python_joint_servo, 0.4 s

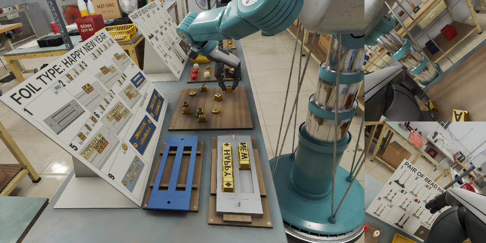R joints 41 8 -35 118 8 -114 38, 464 -89 320, 0 0 -100, 100 0 0, 96, tips 15 -12 123, 21 106 124, 4 106 125. L joints 36 18 -53 68 -112 100 57, 332 144 30, -1 0 -100, 94 35 -1, 5, tips 15 -33 124, 15 -62 125, 7 -45 65. Torso joints 426. Base. Camera 170 821 379, 38 -73 -56, -92 -38 -13
right.servo_j([0.724, 0.138, -0.608, 2.055, 0.141, -1.995, 0.668])
right.gripper.move(0.096)
right.move_thumb(0.015, -0.012, 0.123)
right.move_index(0.021, 0.106, 0.124)
right.move_middle(0.004, 0.106, 0.125)
left.servo_j([0.620, 0.320, -0.926, 1.191, -1.953, 1.740, 0.995])
left.gripper.move(0.005)
left.move_thumb(0.015, -0.033, 0.124)
left.move_index(0.015, -0.062, 0.125)
left.move_middle(0.007, -0.045, 0.065)
torso.move(0.426)
base.move(0.000, 0.000, 0.000)

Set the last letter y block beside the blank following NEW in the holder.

left.servo_j([0.621, 0.331, -0.921, 1.226, -1.943, 1.758, 1.018])
left.gripper.move(0.000)
left.move_thumb(0.016, -0.039, 0.122)
left.move_index(0.016, -0.055, 0.123)
left.move_middle(0.007, -0.045, 0.064)
